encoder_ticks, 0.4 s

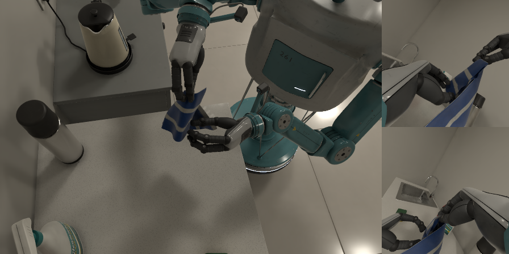R joints 101 41 -48 110 59 -81 54, 569 -136 1247, 42 32 -85, 87 12 47, 0, tips 12 41 125, 21 48 125, 6 52 126. L joints 50 1 -44 106 -16 -41 111, 582 -107 1141, 42 -91 -3, -86 -39 -34, 22, tips 15 -28 125, 21 -65 125, 4 -66 125. Torso joints 255. Camera 829 36 1749, -37 -23 -90, -58 82 3
3198,2513,1500,3296,2717,1127,2668,0,12,41,125,21,48,125,6,52,126,2617,2056,1547,3249,1870,1583,3306,22,15,-28,125,21,-65,125,4,-66,125,255

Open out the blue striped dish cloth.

3199,2513,1500,3296,2717,1127,2668,0,21,82,101,18,22,110,5,36,117,2621,2051,1548,3241,1870,1585,3305,22,15,-28,125,21,-65,125,4,-66,126,255
